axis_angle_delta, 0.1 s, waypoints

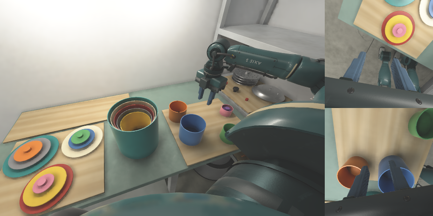R 363 -461 171, 1 -1 -100, -100 -3 -1, 39. L 420 274 282, 0 0 -100, 0 -100 0, 50. Base. Head -35 42. Camera 98 -48 528, 61 -43 -67, -57 -82 0

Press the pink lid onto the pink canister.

right position: 1.3 8.8 4.0; rotation: 0.04 0.06 1.00 9.8
left position: 0.0 0.0 0.0
base: 0.0 0.0 0.0
head: 0.6 -0.2
